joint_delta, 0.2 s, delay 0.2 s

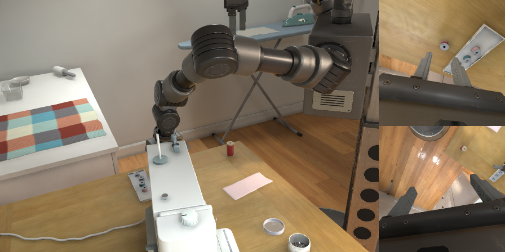R joints 155 -10 -111 85 -57 66 -166, 381 69 1194, 0 0 -100, 0 100 0, 110. L joints -57 132 24 103 -32 8 110, 542 424 823, 22 -13 -97, 51 86 0, 40. Torso joints 640. Camera 32 1299 1467, 37 -81 -45, -92 -38 -7

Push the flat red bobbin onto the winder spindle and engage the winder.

R500501501502500499501500 L427506507471541472489489
